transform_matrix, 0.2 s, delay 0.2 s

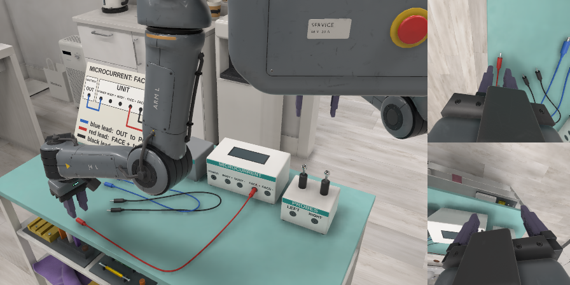R 501 -65 974, 0 0 -100, 0 -100 0, 94. L 169 603 841, 5 7 -100, 83 -56 0, 26. Base. Camera -560 128 1549, 83 10 -55, 10 -99 -4
right matrix: 1.000 0.000 0.000 0.501 0.000 -1.000 0.000 -0.065 0.000 0.000 -1.000 0.974; gripper: 0.094
left matrix: 0.554 0.831 0.047 0.169 0.828 -0.556 0.073 0.603 0.087 -0.002 -0.996 0.841; gripper: 0.026
base: 0.000 0.000 0.000

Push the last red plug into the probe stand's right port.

right matrix: 1.000 0.000 0.000 0.501 0.000 -1.000 0.000 -0.064 0.000 0.000 -1.000 0.974
left matrix: 0.529 0.847 0.044 0.172 0.844 -0.531 0.074 0.601 0.086 -0.002 -0.996 0.804
